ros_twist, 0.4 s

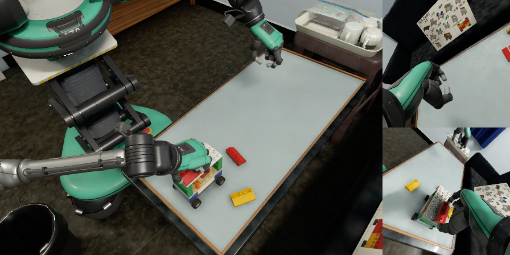R 551 38 150, 0 2 -100, -4 100 2, 38, tips 14 11 124, 14 83 125, 6 45 63, -10 43 56, -22 42 51. L 440 447 185, 0 0 -100, -98 -21 0, 6, tips 18 -32 106, 18 -62 108, 6 -43 74, -10 -40 66, -22 -39 60. Camera 837 -145 699, -54 38 -76, 65 76 -8

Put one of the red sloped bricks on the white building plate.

right_twist: {linear: {x: -0.001, y: 0.002, z: -0.002}, angular: {x: -0.12, y: 0.00, z: -0.01}}
right_gripper: {position: 0.023}
right_thumb: {thumb_x: 0.000, thumb_y: -0.008, thumb_z: 0.003}
right_index: {index_x: 0.000, index_y: 0.007, index_z: 0.004}
right_middle: {middle_x: 0.000, middle_y: 0.000, middle_z: 0.000}
right_ring: {ring_x: 0.000, ring_y: 0.000, ring_z: 0.000}
right_little: {little_x: 0.000, little_y: 0.000, little_z: 0.000}
left_twist: {linear: {x: 0.000, y: 0.000, z: 0.000}, angular: {x: 0.00, y: 0.00, z: 0.00}}
left_gripper: {position: 0.006}
left_thumb: {thumb_x: 0.000, thumb_y: 0.000, thumb_z: 0.000}
left_index: {index_x: 0.000, index_y: 0.000, index_z: 0.000}
left_middle: {middle_x: 0.000, middle_y: 0.000, middle_z: 0.000}
left_ring: {ring_x: 0.000, ring_y: 0.000, ring_z: 0.000}
left_little: {little_x: 0.000, little_y: 0.000, little_z: 0.000}
